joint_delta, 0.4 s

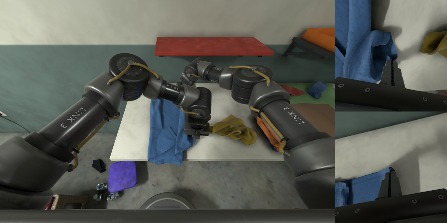R joints 88 5 -105 50 -53 -15 -47, 774 -108 864, 54 3 -84, 4 -100 -1, 2. L joints 95 -19 -114 83 -59 0 5, 444 -147 829, 11 -14 -98, -16 -98 12, 3. Torso joints 698. Base. Head 0 49. Camera 129 0 1391, 66 0 -75, 0 -100 0

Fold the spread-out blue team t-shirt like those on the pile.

R500500500499500500500498 L538521544554489491532498 B500500500
